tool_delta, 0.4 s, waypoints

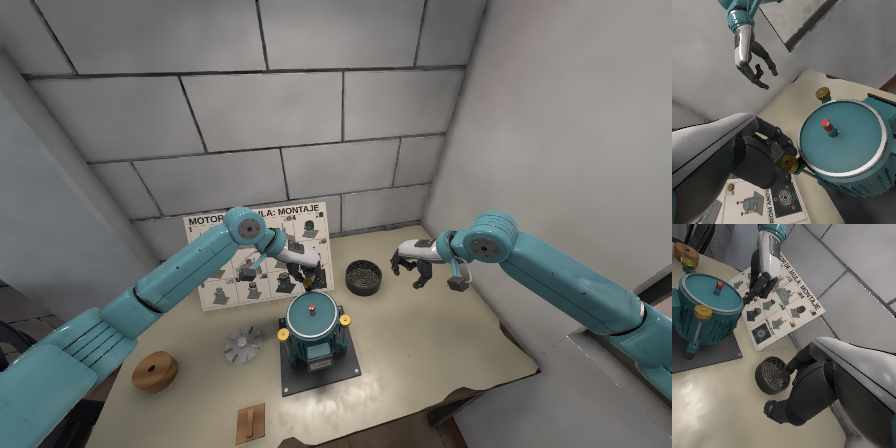R 172 446 341, -1 100 0, -69 0 73, 23, tips 15 20 124, 15 73 126, 6 43 74. L -75 474 349, 0 100 0, -97 0 -23, 1, tips 2 -36 124, 28 -61 126, 7 -45 70. Base. Camera 1432, 0 63 78, 100 0 0

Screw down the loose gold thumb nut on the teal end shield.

R500500500500500500499t500500500i500500500m500500500 L500500500500500500510t501507500i497492500m500500499 B500500500
